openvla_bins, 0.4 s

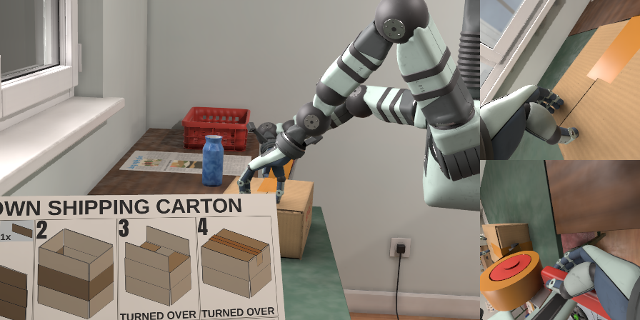R 110 29 1916, 39 9 -91, -31 95 -4, 16, tips 12 23 104, 17 52 104, 3 51 105, -10 48 100. L 48 77 1501, -5 98 22, 97 10 -23, 48, tips 11 -9 104, 17 -70 105, 4 -70 105, -11 -71 102. Base. Camera 1274, 4 -98 -22

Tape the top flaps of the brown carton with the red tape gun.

128 128 128 128 128 128 1 128 128 128 127 129 129 128 128 128 128 128 128 128 128 128 128 128 128 152 128 128 128 128 128 128 128 128 128 128 128 128 128 128 128
